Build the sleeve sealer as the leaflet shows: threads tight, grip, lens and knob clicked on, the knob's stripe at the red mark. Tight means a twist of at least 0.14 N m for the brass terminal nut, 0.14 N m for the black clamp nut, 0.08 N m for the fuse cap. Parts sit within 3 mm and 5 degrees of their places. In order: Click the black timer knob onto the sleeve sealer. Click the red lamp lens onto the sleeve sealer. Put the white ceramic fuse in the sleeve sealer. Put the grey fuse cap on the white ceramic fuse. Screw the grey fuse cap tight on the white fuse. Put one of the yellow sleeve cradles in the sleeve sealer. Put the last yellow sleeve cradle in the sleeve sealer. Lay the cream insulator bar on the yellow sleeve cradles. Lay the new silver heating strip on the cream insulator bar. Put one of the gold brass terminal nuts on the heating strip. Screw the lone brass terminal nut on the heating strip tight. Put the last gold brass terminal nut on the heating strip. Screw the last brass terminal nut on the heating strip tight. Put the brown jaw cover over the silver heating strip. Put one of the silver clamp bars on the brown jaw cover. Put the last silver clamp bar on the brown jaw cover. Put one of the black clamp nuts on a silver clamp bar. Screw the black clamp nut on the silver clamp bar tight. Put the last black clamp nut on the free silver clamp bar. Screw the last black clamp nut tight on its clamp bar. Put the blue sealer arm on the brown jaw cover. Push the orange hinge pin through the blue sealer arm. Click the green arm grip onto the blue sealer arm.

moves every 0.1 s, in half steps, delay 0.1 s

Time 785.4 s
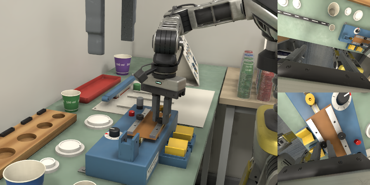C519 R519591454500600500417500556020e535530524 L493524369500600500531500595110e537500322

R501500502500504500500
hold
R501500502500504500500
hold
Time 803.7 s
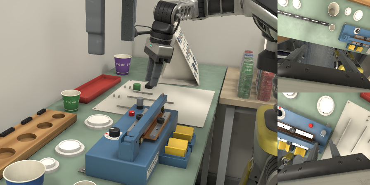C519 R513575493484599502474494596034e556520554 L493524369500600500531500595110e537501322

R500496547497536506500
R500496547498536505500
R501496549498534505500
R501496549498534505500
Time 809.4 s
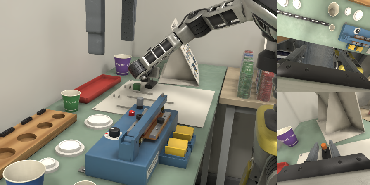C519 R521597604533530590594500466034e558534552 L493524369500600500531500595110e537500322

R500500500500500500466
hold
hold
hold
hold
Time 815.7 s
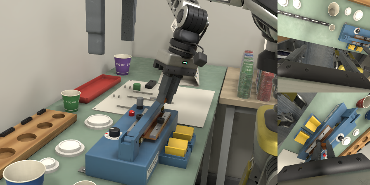C519 R520574445474596496426477436016e529498515 L493524369500600500531500595110e537500322

R498526406485464524500
R499530403478466527500
R498532402476468528500
R497532409477472526500
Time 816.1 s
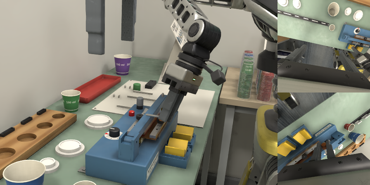C519 R519579425462590479452461421016e526503502 L493524369500600500531500595110e537500322

R497530422482476521500
R495528448487484514500e501546481
R492526472492492506500e504548498
R493520490e503536505
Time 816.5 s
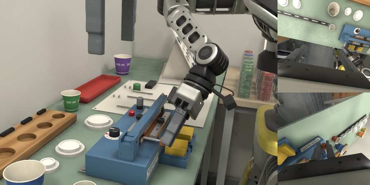C519 R519586409454580461473446420016e526513494 L493524369500600500531500595110e537501322

R495512498
hold
hold
hold
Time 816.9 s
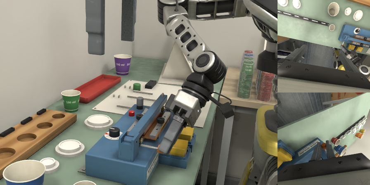C519 R518588407454579459475444421016e526518494 L493524369500600500531500595110e537501322

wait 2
R500498500
hold
R498498501501502502500
R497498504
R496498502
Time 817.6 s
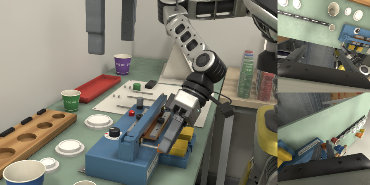C519 R517588408453579460474444421016e526518494 L493524369500600500531500595110e537501322

R495498503
hold
R497500499
hold
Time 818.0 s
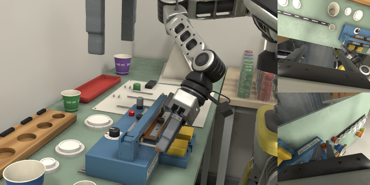C519 R517588408453579460474444421016e526517495 L493524369500600500531500595110e537501322

R500500500
hold
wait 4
R498500501
hold
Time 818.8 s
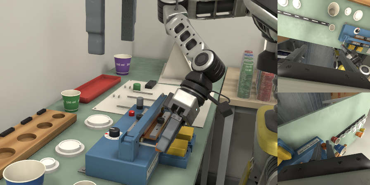C519 R516588408453579460474444421016e526517495 L493524369500600500531500595110e537501322

R496500502
R496500500
R496500500
R498500501
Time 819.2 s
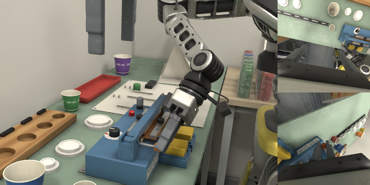C519 R516588408453579460474444421016e526517495 L493524369500600500531500595110e537501322

R496500502
R496500502
R496500500
R496500500
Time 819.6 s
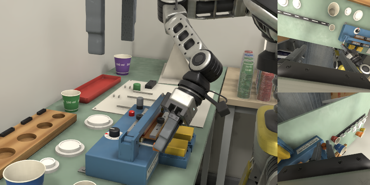C519 R515588408453579460474444421016e526517495 L493524369500600500531500595110e537501322

hold
R496500502
hold
R496500502
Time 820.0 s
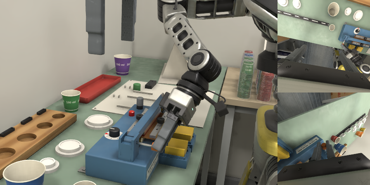C519 R514588409453579460474444421016e526517495 L493524369500600500531500595110e537501322

hold
R496500502
R496500502
R496500500
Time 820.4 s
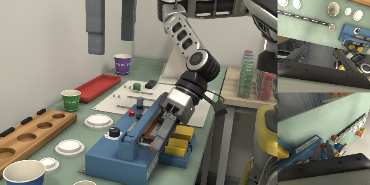C519 R513588409453579460474444421016e526517496 L493524369500600500531500595110e537501322

R496500500
R494500501
R492500502
R490500503
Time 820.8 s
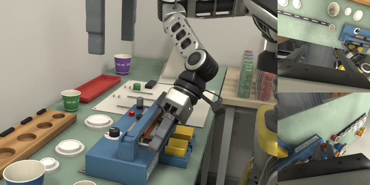C519 R513588409453579460474444421016e526516496 L493524369500600500531500595110e537501322

R490500503
R490500503
R490500503
R490498503
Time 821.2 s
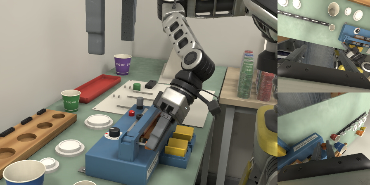C519 R511588410453579460474444421016e526516497 L493524369500600500531500595110e537501322

R492500502
R494500501
R495500503
R495500503
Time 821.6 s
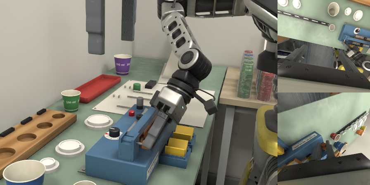C519 R509588410453579460474444421016e526516498 L493524369500600500531500595110e537501322

R496500502
R496500502
R496500500
R496502500
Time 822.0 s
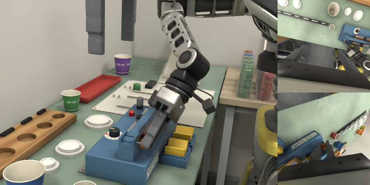C519 R508588411453579460474444421016e526515498 L493524369500600500531500595110e537501322

R496502500
R496500500
R494500501
hold
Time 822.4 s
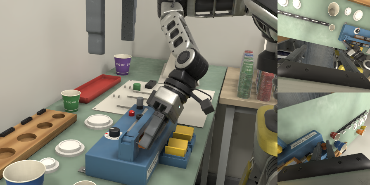C519 R507588411453579460474444421016e526515498 L493524369500600500531500595110e537501322

R496500502
R494502501
R494502501
R496502500
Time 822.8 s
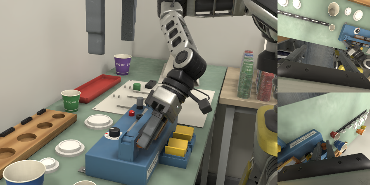C519 R506588411453579460474444421016e526515499 L493523369500600500531500595110e537501322

R496502500
hold
R496502500
hold
